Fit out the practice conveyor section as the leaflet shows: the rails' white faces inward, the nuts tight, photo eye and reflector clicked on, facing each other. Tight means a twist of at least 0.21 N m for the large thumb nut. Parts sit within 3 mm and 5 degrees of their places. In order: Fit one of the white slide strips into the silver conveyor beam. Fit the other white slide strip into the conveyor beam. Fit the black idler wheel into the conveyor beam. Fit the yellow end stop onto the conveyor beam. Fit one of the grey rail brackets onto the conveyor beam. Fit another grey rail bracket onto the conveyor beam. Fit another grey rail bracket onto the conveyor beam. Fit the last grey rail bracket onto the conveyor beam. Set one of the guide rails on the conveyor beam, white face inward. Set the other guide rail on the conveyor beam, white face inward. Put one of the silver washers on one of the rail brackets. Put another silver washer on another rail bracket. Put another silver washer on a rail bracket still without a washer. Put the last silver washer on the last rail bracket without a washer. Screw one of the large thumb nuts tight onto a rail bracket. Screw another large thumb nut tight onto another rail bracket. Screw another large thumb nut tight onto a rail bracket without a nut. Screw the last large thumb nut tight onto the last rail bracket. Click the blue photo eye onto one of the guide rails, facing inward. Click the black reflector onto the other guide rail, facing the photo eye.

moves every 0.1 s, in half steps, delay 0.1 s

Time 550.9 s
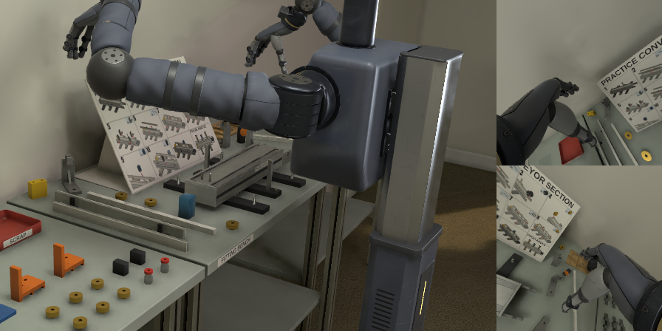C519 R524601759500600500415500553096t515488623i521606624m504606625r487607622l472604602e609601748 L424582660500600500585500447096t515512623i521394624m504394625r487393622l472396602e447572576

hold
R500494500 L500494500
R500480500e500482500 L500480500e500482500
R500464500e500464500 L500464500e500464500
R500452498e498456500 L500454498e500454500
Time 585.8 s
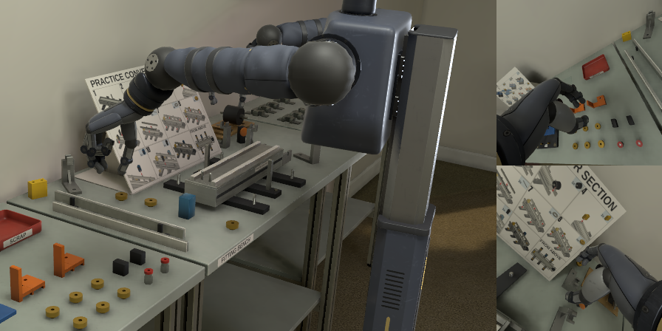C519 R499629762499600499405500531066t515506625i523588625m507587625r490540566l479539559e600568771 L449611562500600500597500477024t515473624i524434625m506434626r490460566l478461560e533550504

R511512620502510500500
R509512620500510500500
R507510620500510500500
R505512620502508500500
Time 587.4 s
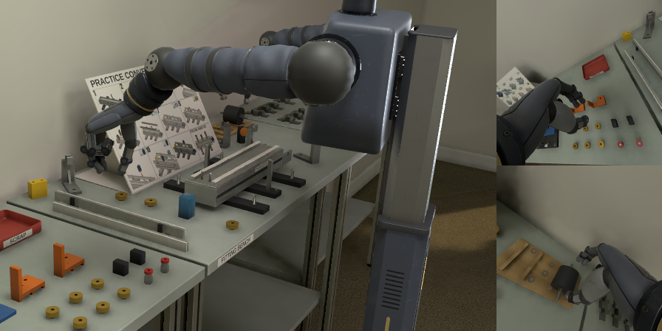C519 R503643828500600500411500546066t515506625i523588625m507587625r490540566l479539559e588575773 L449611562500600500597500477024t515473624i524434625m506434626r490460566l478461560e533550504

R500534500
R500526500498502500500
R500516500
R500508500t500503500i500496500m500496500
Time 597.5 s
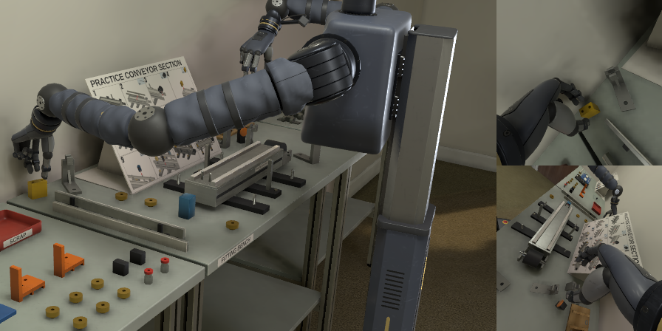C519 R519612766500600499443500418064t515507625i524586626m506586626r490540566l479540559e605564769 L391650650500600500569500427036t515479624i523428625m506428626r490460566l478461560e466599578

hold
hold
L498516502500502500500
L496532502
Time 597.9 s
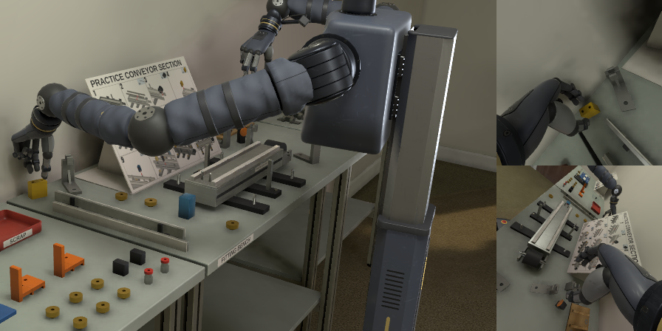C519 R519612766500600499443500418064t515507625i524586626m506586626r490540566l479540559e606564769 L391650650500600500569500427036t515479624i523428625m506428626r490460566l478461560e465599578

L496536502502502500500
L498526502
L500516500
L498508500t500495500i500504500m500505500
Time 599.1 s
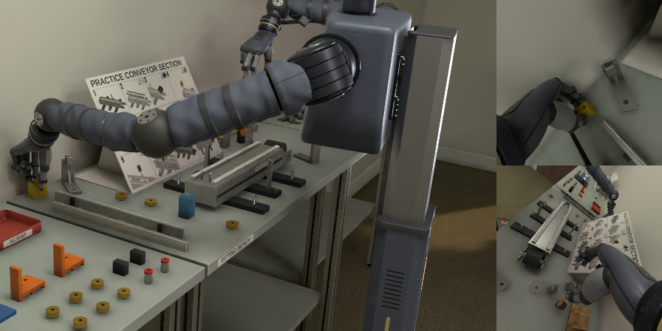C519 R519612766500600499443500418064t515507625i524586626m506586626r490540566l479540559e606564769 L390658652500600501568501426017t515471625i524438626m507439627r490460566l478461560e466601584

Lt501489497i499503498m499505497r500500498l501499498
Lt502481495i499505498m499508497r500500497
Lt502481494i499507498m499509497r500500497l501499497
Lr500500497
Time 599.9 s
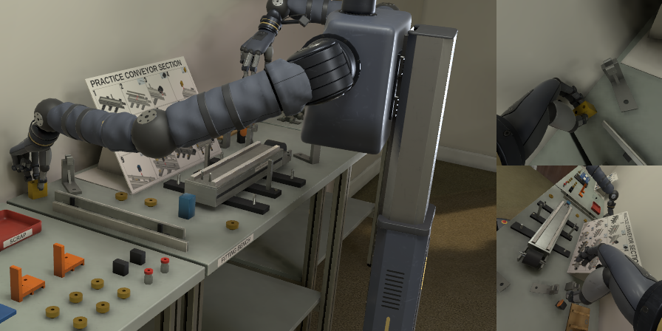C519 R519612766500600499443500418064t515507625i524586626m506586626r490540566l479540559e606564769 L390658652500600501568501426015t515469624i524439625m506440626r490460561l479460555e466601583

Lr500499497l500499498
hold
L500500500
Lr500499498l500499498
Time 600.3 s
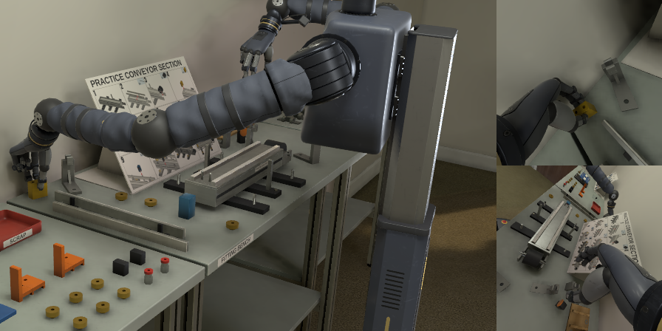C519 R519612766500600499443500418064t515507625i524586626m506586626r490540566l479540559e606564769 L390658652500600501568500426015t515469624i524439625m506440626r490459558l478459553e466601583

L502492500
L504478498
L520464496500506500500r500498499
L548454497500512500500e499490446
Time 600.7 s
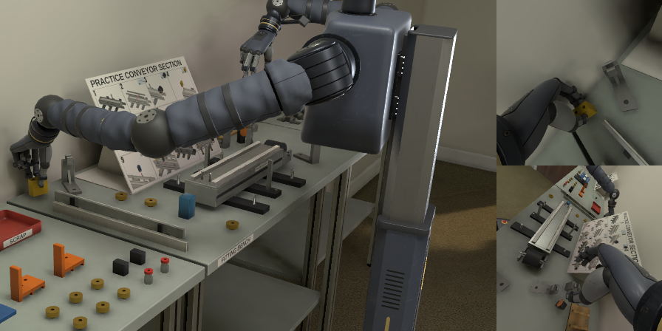C519 R519612766500600499443500418064t515507625i524586626m506586626r490540566l479540559e606564769 L390655651500600501567500426015t515469624i524439625m506440626r490458556l478458551e466601582

L574454496500518500500
L594458498500526500500
L606464502500534498500
L610468506498540498500
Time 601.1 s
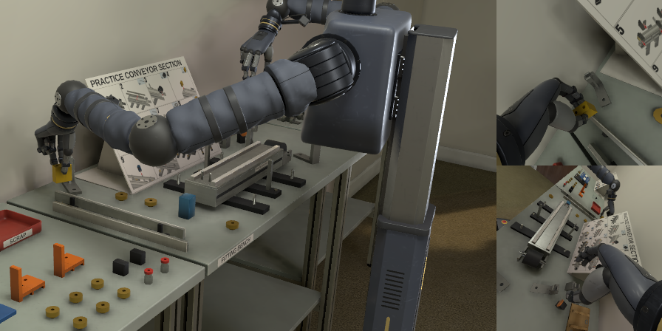C519 R519612766500600499443500418064t515507625i524586626m506586626r490540566l479540559e606564769 L407646651499600500555501416015t515469624i524439625m506440626r490457556l478458551e468600569

L608472506498542498500
L608476506500544498500
L608476506500546498500
L606474506500548496500e504492480
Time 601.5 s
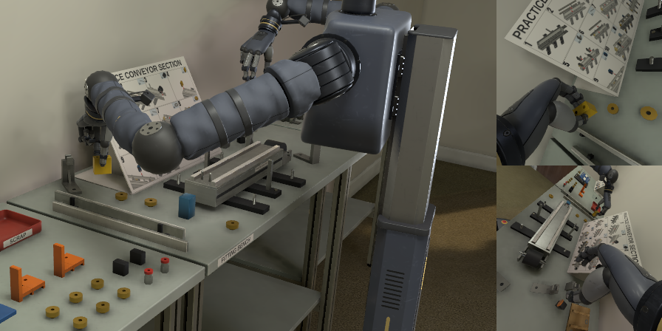C519 R519612766500600499443500418064t515507625i524586626m506586626r490540566l479540559e606564769 L431640652499600500526500403015t515469624i524439625m506440626r490457556l478458551e470600559

L606474506500548496500e500490486
L606474508500546498500
L606476508500546498500
L608474506500544498500
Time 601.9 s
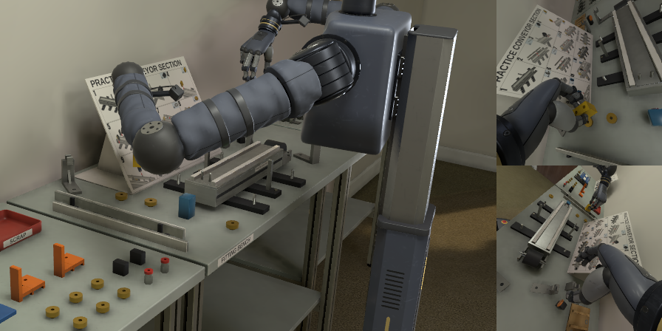C519 R519612766500600499443500418064t515507625i524586626m506586626r490540566l479540559e606564769 L454634654499600500492500400015t515469624i524439625m506440626r490457556l478458551e471599555

L610476506500542498500
L610480506500538498500
L604488508500532498500
L592500508500526500500
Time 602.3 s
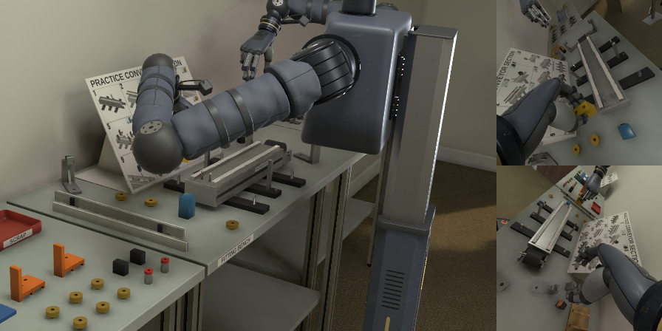C519 R519612766500600499443500418064t515507625i524586626m506586626r490540566l479540559e606564769 L477630655500600500463500407015t515469624i524439625m506440626r490457556l478458551e471599557

L566514503500516500500
L534528501500508498500
L512528500
hold
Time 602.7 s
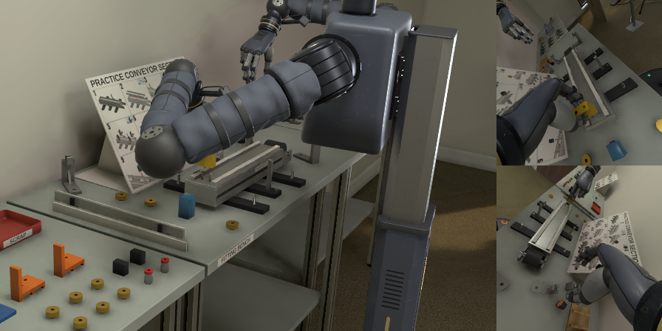C519 R519612766500600499443500418064t515507625i524586626m506586626r490540566l479540559e606564769 L489634656500600500453500412015t515469624i524439625m506440626r490457556l478458551e471603559

hold
R500500500 L500500500
hold
L500502500
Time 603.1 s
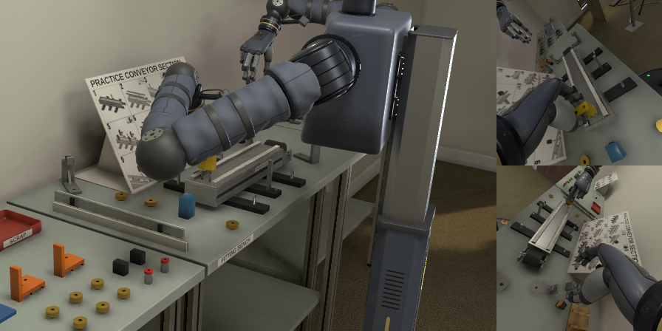C519 R519612766500600499443500418064t515507625i524586626m506586626r490540566l479540559e606564769 L489634656500600500453500412015t515469624i524439625m506440626r490457556l478458551e472603559

L500506498
L500510498
L500512498500502502500
L500510500
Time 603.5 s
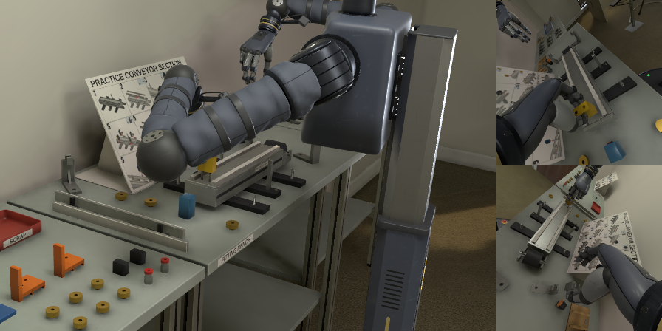C519 R519612766500600499443500418064t515507625i524586626m506586626r490540566l479540559e606564769 L489636656500600500453500412015t515469624i524439625m506440626r490457556l478458551e472604559

L500508500
L500508500
L500508498
L500508498
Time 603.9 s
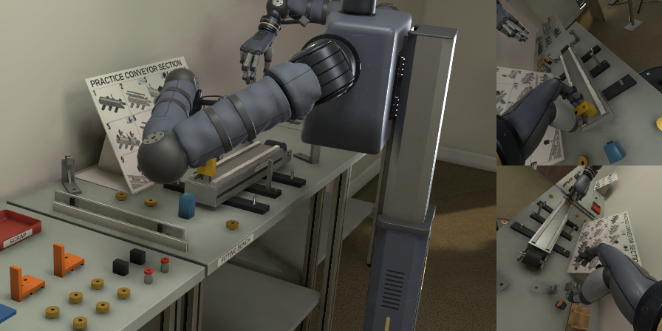C519 R519612766500600499443500418064t515507625i524586626m506586626r490540566l479540559e606564769 L489638656499600500452500412015t515469624i524439625m506440626r490457556l478458551e473605559

L500510498
L500510500
L500510500
L500512500
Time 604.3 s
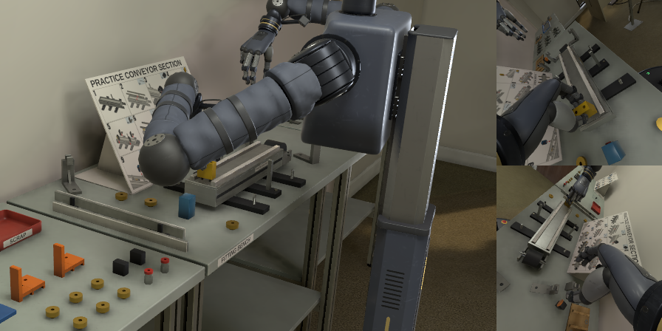C519 R519612766500600499443500418064t515507625i524586626m506586626r490540566l479540559e606564769 L489640656499600500452499412015t515469624i524439625m506440626r490457556l478458551e473606558

L500510498
L500506498
hold
hold
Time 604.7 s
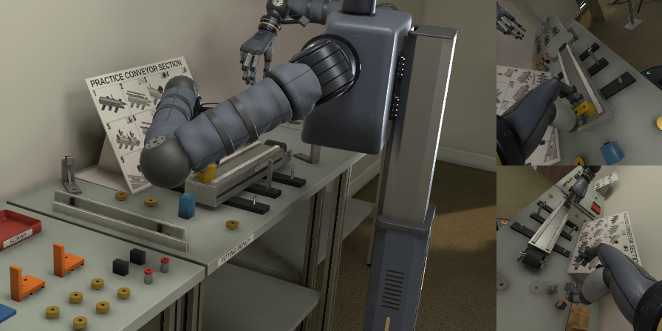C519 R519612766500600499443500418064t515507625i524586626m506586626r490540566l479540559e606564769 L489642656499600500452500412015t515469624i524439625m506440626r490457556l478458551e474606558

hold
Lt500491498i499504499m500505498
Lt500501500i500501500m500501500
Lt500501500i500498500m500499500
Lt500502500i500497500m500497500
Lt500503500i500496500m500496500
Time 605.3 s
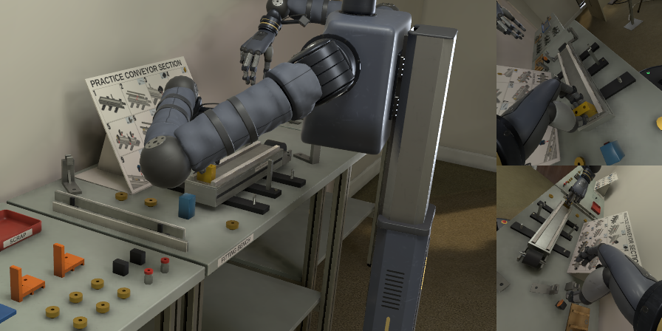C519 R519612766500600499443500418064t515507625i524586626m506586626r490540566l479540559e606564769 L489642656499600500452500412018t515471625i524438625m507438626r490457556l478458551e474606558

Lt500507500i500492500m500490500r500501502l500501501
Lm500491499r500503503l500500503
Lt500504500m500495499r500501505l500501504
Lr500501503l501503504
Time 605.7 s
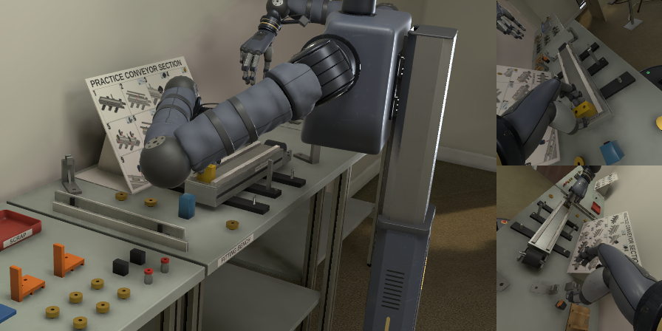C519 R519612766500600499443500418064t515507625i524586626m506586626r490540566l479540559e606564769 L489642655499600500452499412029t515476625i524432625m507431626r490458557l478459552e474606558

Lr499499505l501502505
Lr500501505
Lr500501505
Ll500500501
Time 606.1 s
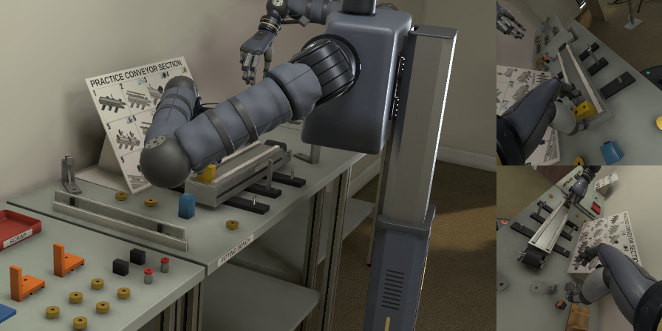C519 R519612766500600499443500418064t515507625i524586626m506586626r490540566l479540559e606564769 L489642656499600500452499412034t515478625i524429625m507429625r490459562l479461557e474606558

Ll500500501
L500490500
L500472500
L500460500e488478504
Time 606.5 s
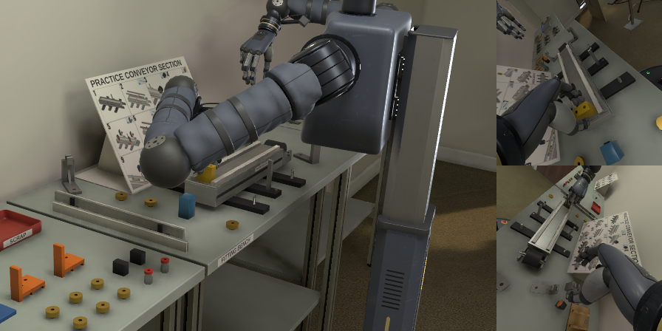C519 R519612766500600499443500418064t515507625i524586626m506586626r490540566l479540559e606564769 L489641656499600500452499412034t515478625i524429625m507429625r490460566l478461559e474606558

L500460500e486474504
L500472500e490482504
Le496496502
L500496500
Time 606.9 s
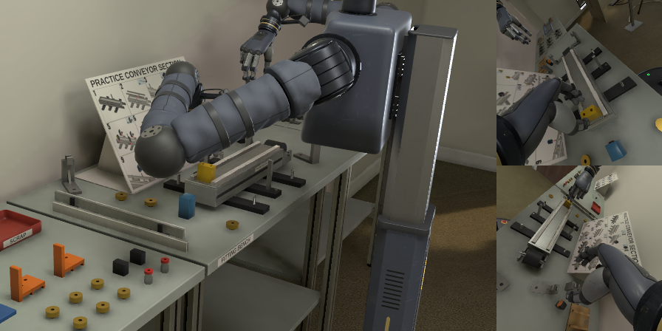C519 R519612766500600499443500418064t515507625i524586626m506586626r490540566l479540559e606564769 L489634656499600500452499412034t515478625i524429625m507429625r490460566l478461559e471602559

hold
hold
Lt500501500i499498501
Lt500508501i498490502m499508496
Lt500520501i496478501m498524477
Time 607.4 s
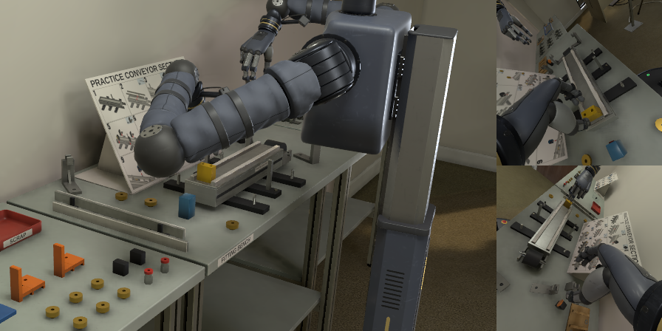C519 R519612766500600499443500418064t515507625i524586626m506586626r490540566l479540559e606564769 L489633656499600500452499412035t515478625i524428626m507429625r490460566l478461559e471602559

Lt500529499i495471498m499525462
Lt500526497i494476496m500516461
Li497487497m501505473
Li497495498m501501488
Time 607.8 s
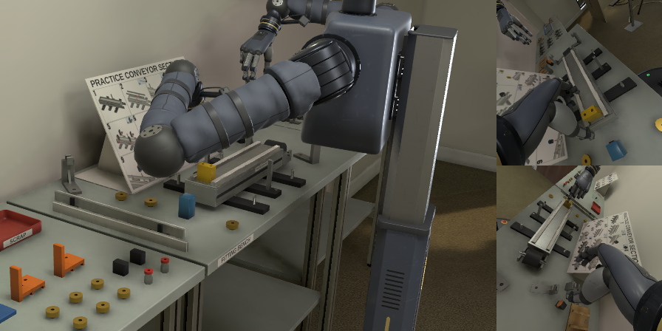C519 R519612766500600499443500418064t515507625i524586626m506586626r490540566l479540559e606564769 L489633656499600500452499412063t515505625i518399625m505455588r490460566l478461559e471602559

Li498499500m500501494
hold
hold
hold
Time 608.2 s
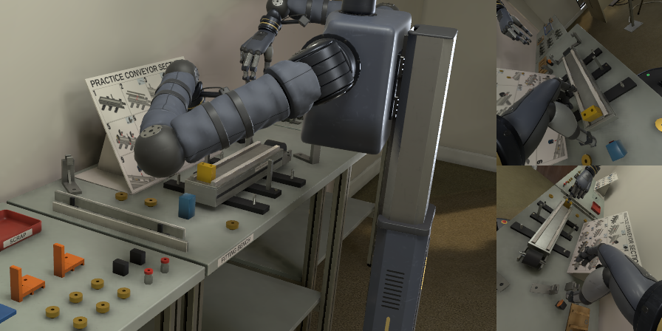C519 R519612766500600499443500418064t515507625i524586626m506586626r490540566l479540559e606564769 L489633656499600500452499412072t515512623i515394623m506456575r490460566l478461559e471602559

hold
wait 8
L480500488500496500500t500496501i500501500
L459500473500492500500t500485502i500509502
L435500457500486500500t500483501i500514501
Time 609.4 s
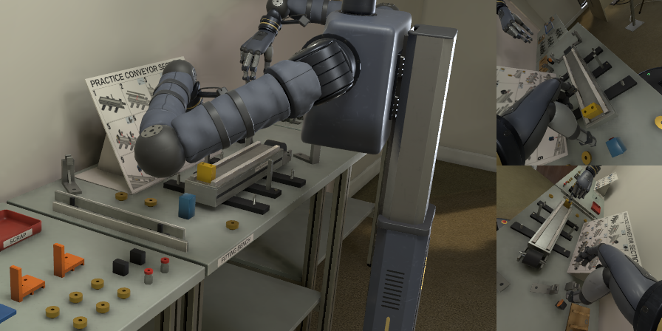C519 R519612766500600499443500418064t515507625i524586626m506586626r490540566l479540559e606564769 L488633655499600500453499412070t515511623i515395624m506457575r490460566l478461559e471601558

L419500444500480500500t500486500i500516501
L407500438500474500500t500489500i500512500
L401500440500470500500t500486500i500513500
L397498454500466500500t500491500i500512500
